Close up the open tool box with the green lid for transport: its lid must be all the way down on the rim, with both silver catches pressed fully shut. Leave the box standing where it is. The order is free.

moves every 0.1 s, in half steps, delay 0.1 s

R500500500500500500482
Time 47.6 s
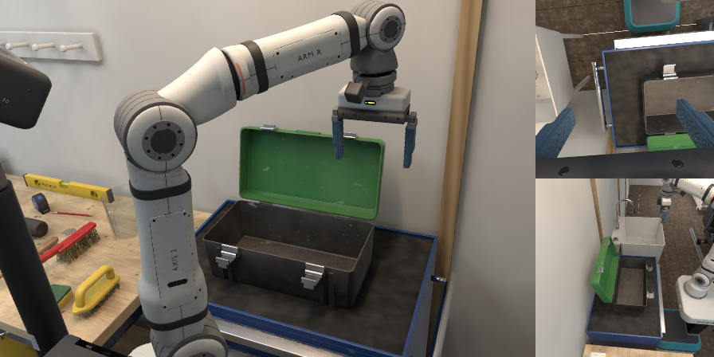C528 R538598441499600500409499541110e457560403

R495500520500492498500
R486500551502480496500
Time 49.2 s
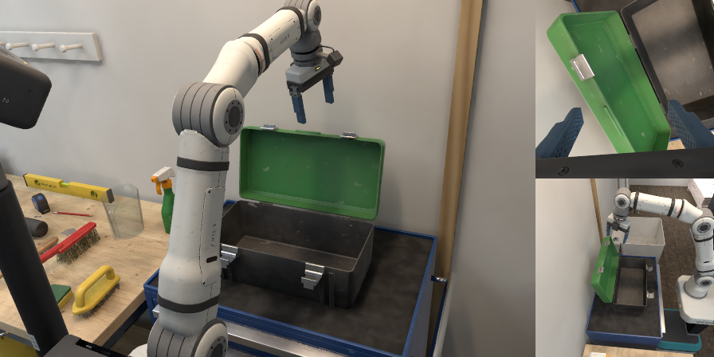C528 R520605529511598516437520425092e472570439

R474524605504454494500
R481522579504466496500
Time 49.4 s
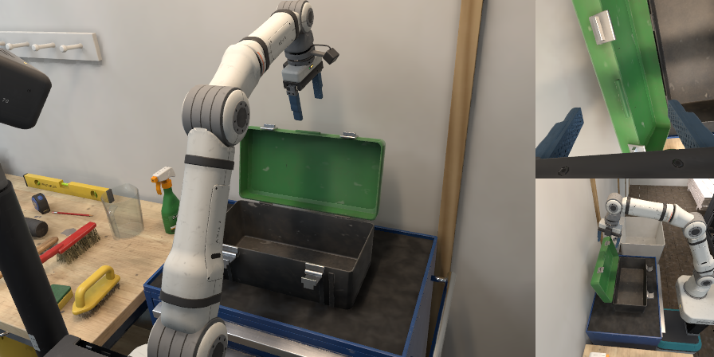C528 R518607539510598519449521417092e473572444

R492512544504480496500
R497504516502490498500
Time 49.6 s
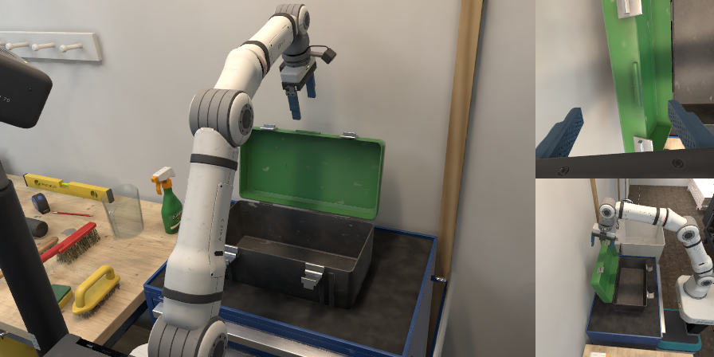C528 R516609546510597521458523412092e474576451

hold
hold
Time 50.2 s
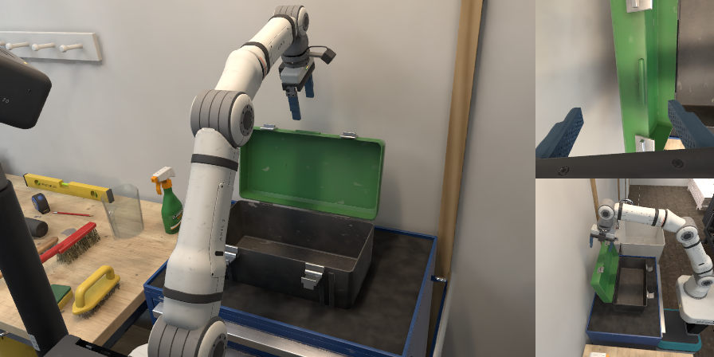C528 R516610547510597521461523411092e475577452

R500544500e500540498
R500552500e498538496
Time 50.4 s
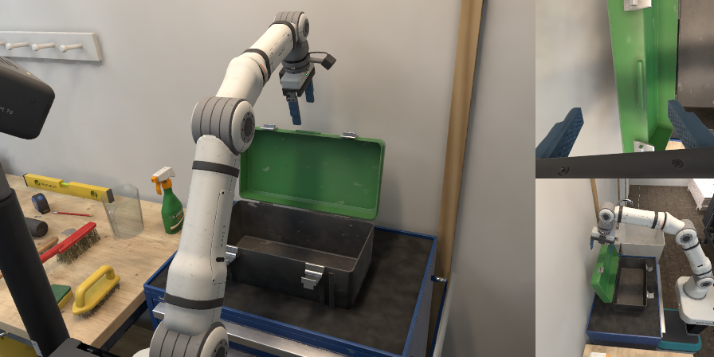C528 R516616547510597521461523411092e474582452

R500546498e498538496
R500540498e500540498
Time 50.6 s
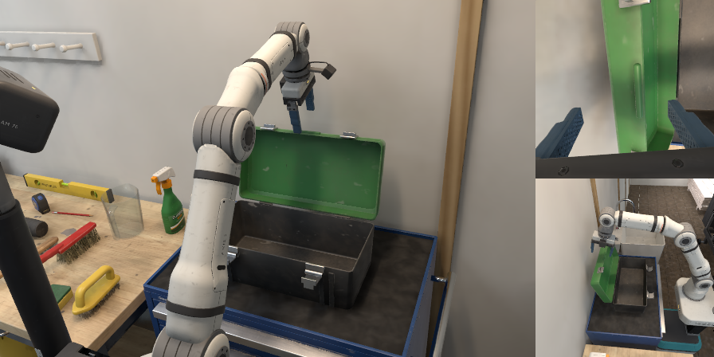C528 R516620547510597521461523411092e474584452

R500536500e500542500
R500540500e500542500
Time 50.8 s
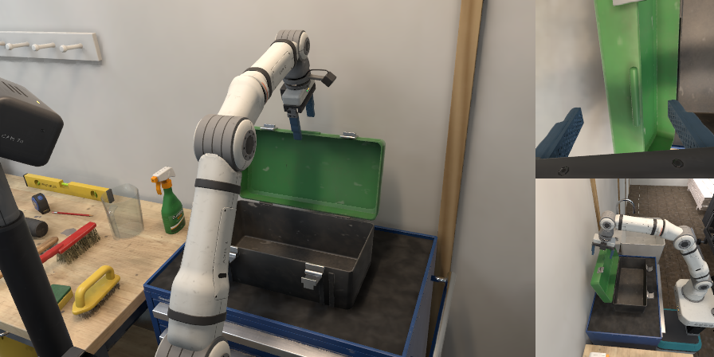C528 R516625547510597521461523411092e474591452

R500542500e500540500
R500538500e500540500
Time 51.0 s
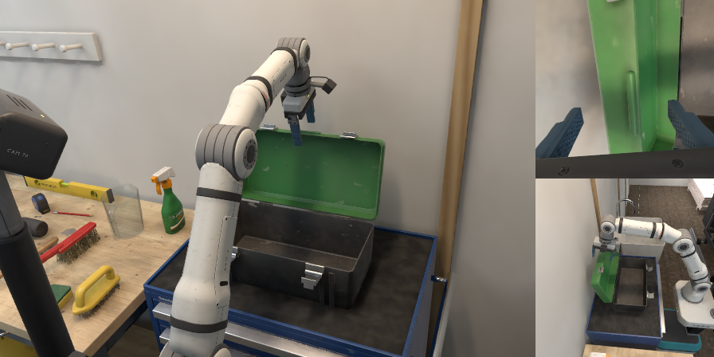C528 R516629547510597521461523411092e474593452

R500536500e500540500
R500538500e500540500
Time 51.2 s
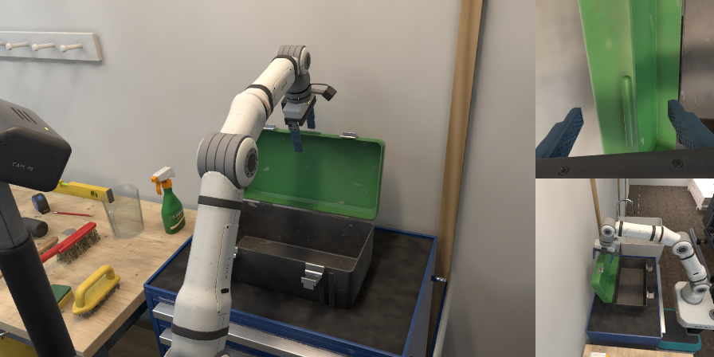C528 R516633547510597521461523411092e474597452

R500530500e500542502
R500514500e500532502
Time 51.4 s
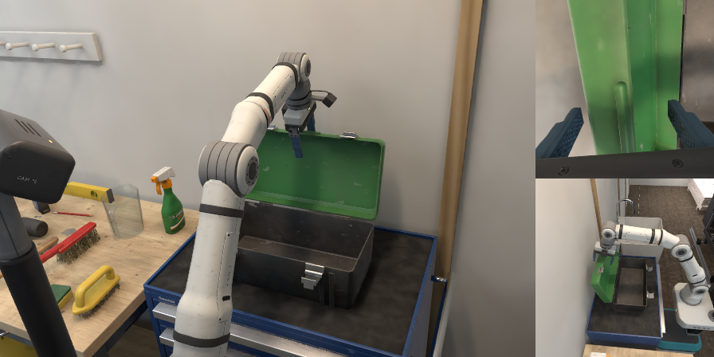C528 R516638547510597521461524411092e474604452

hold
hold
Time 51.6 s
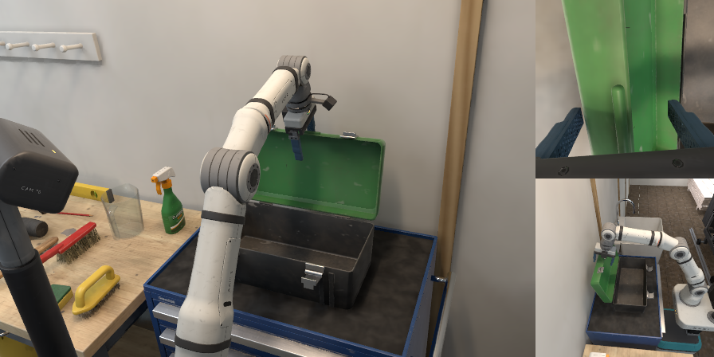C528 R516638547510597521461523411092e475606452

hold
R500502500
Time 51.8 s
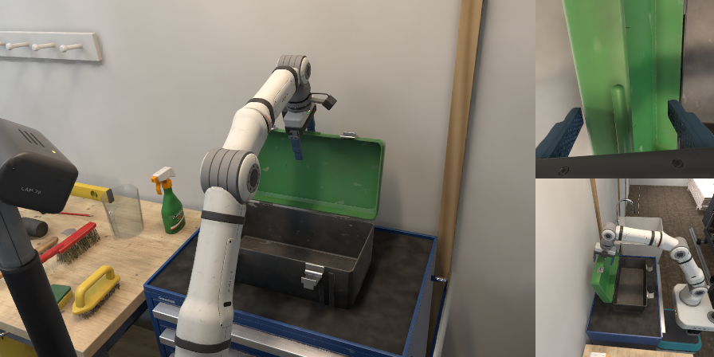C528 R516638547510597521461524411092e475606453

R500500498500500500476
R500496496
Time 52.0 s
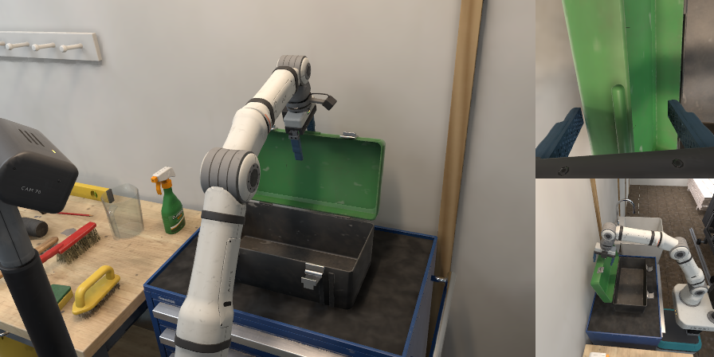C528 R516638547510597521461523411092e475606453

R500490494502502500500
R491482474504502498500
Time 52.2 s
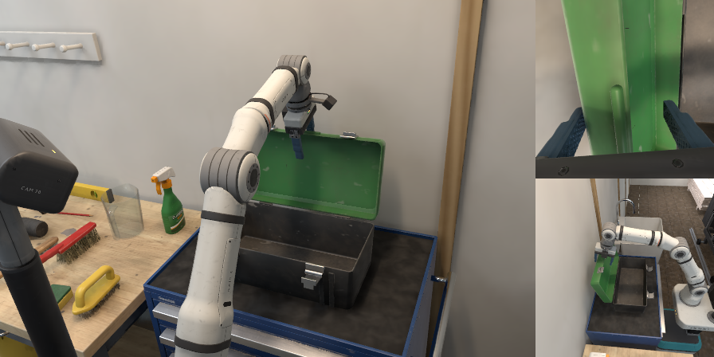C528 R516637547510597522460524411074e474605452

R478476447506500498500
R463472421510500496500
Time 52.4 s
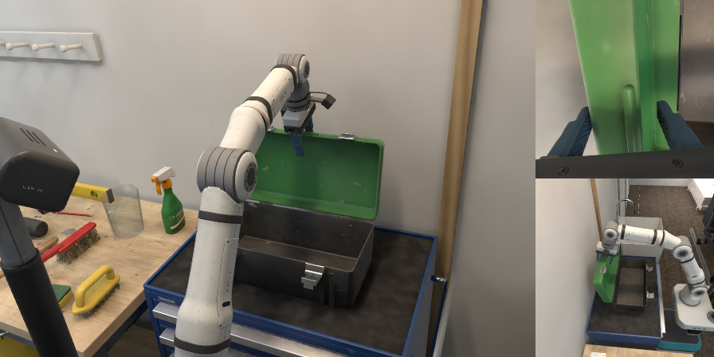C528 R514635542511596524460526412068e471601445

R457478410512500496500
R457486406512500496500
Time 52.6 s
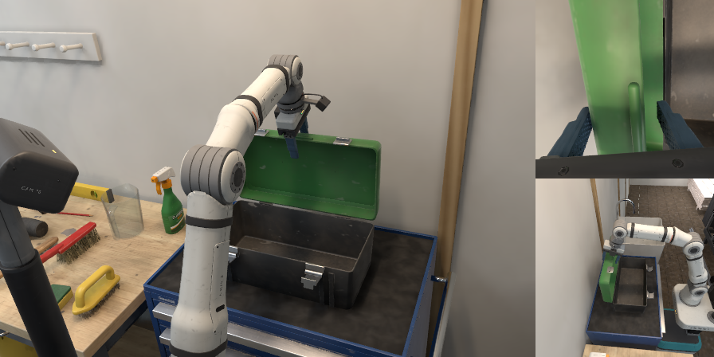C528 R509632533513595529461531414068e466594432

R461494407514500493500
R463504413516500493500
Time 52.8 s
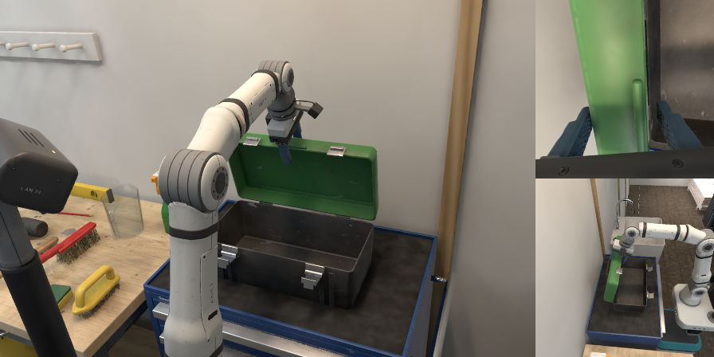C528 R506632525514594532461535415068e463592425

R465516415520500493514
R467532425520498491500
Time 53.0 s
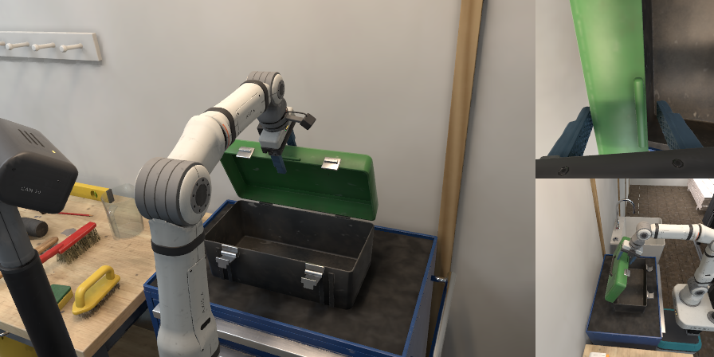C528 R501634513517590541463544418068e455589405

R470544437520498491523
R472554447520500493500
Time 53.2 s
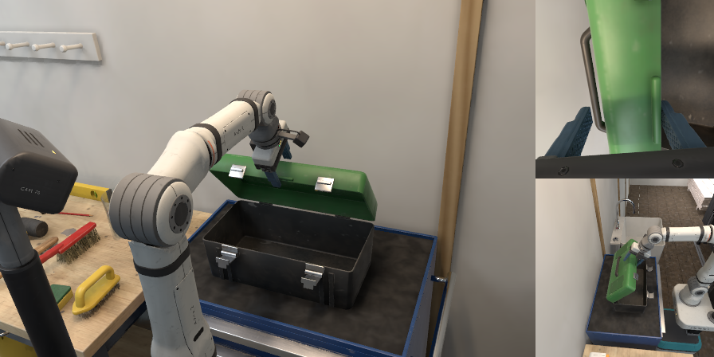C528 R498637508519587546465550421076e452589399

R474562449520500493500
R478570453518498493500
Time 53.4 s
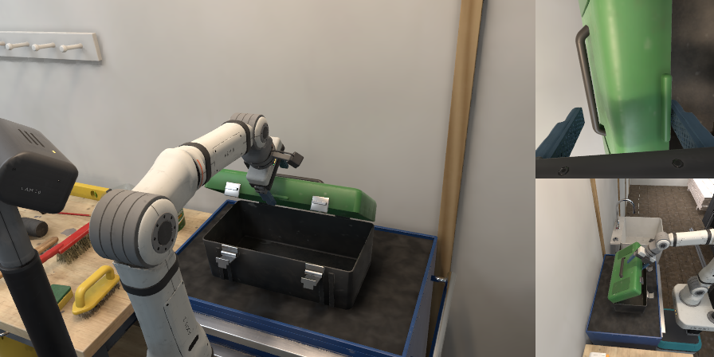C528 R495645501522581554466559426091e446591384

R484574459516498493500
R487572468512500494500
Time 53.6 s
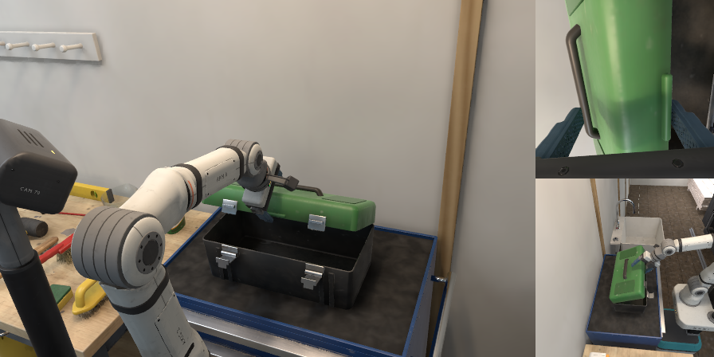C528 R493654496524577560469564430091e443592378

R487566476508500496500
R489554484506500498500
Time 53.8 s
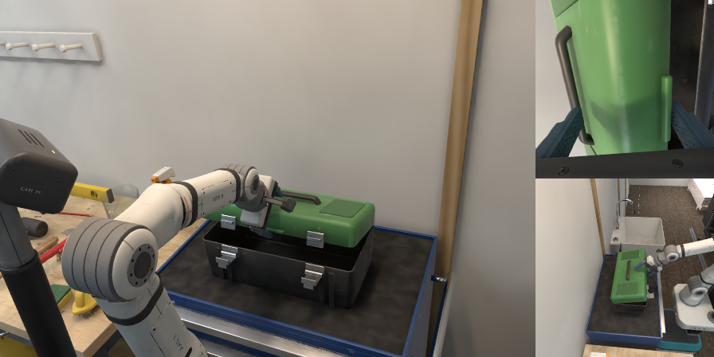C528 R492659494525575562470567432091e443593376

R492540488
R494528488
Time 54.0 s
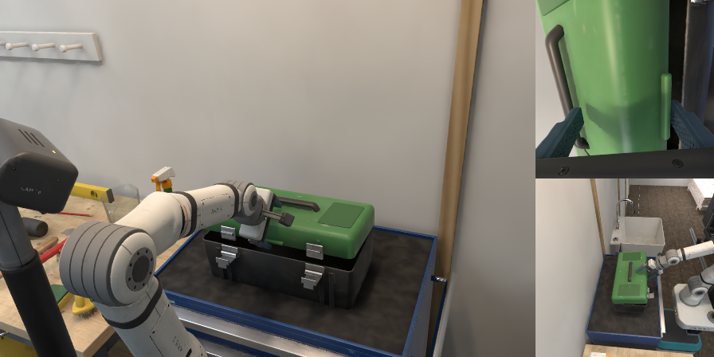C528 R491665492526573563470568433091e442593374

R496520490
R491510484496500502500
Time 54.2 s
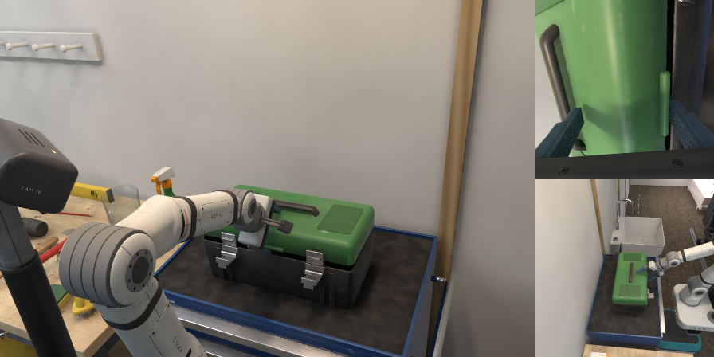C528 R490668491526573563470568433091e442593374

R485500479494500504500
R487496480494498504500
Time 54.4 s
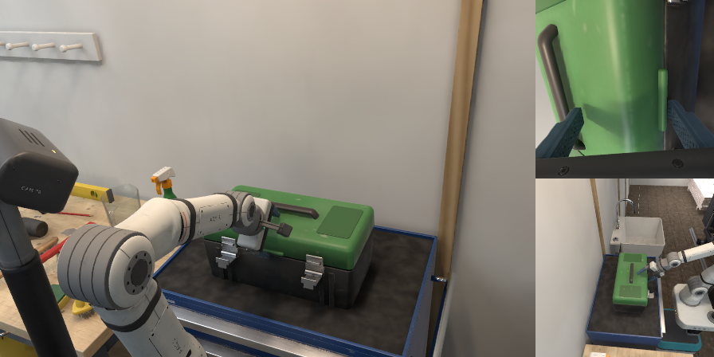C528 R489669489525574562469567432091e442594373

hold
hold
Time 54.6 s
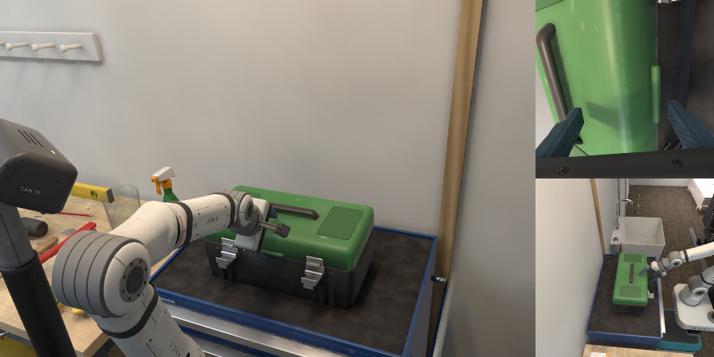C528 R488668487524576561469565431091e441594371

hold
R479492477497516516460
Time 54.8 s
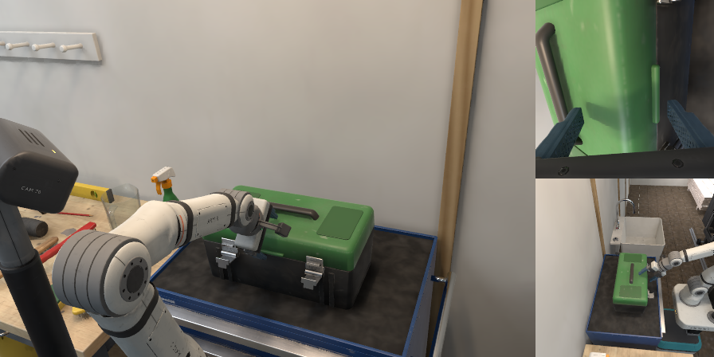C528 R488668488523576561469565431091e441594371

R458486453491534536460
R446490442490550548460
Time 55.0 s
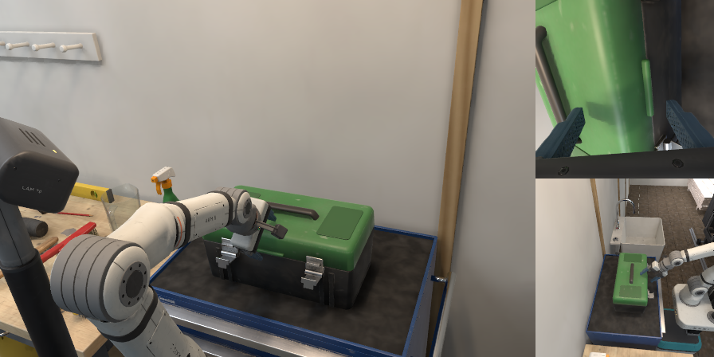C528 R485667484522579558458561433084e441595369

R450500454492550546460
R473502475495530528460
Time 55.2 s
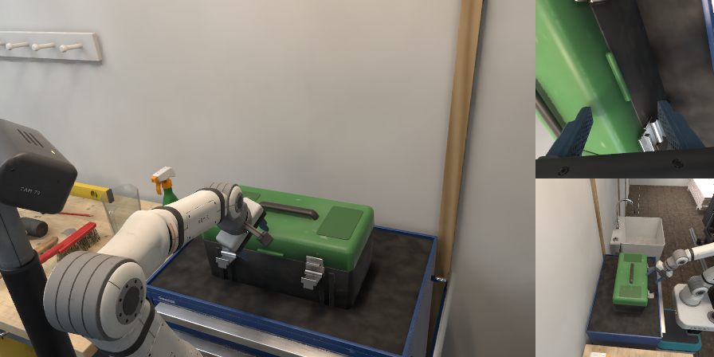C528 R479666478517584551436549441066e441597364

R492500492496510510460
R498500500498502502460
